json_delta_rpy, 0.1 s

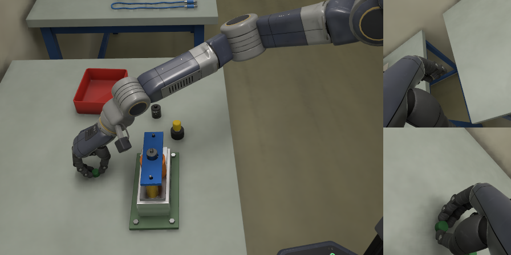R 675 -260 18, 0 0 -100, 100 0 0, 11, tips 16 34 124, 24 61 125, 6 60 125, -10 40 64, -21 39 58. L 413 302 276, 0 0 -100, -100 0 0, 96, tips 15 12 123, 21 -106 124, 4 -106 125, -13 -107 122, -28 -104 102. Base. Camera 540 358 760, -12 -69 -71, -98 18 -1

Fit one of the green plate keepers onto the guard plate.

{"right": {"position": {"x": 0.0, "y": 0.0, "z": 7.9}, "grip": 0.00, "index": {"index_x": -0.1, "index_y": -1.5, "index_z": -0.5}, "little": {"little_x": 0.5, "little_y": 0.1, "little_z": -1.7}}}
